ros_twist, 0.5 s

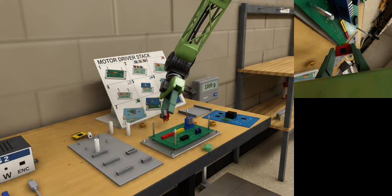R 933 75 871, -6 77 -64, -68 44 59, 45. Base. Camera 649 840 1157, 41 -88 -26, -91 -41 -5

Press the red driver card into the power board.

twist: {linear: {x: -0.021, y: 0.052, z: 0.018}, angular: {x: -0.21, y: -0.74, z: 1.29}}
gripper: {position: 0.035}
cmd_vel: {linear: {x: 0.000, y: 0.000}, angular: {z: 0.000}}
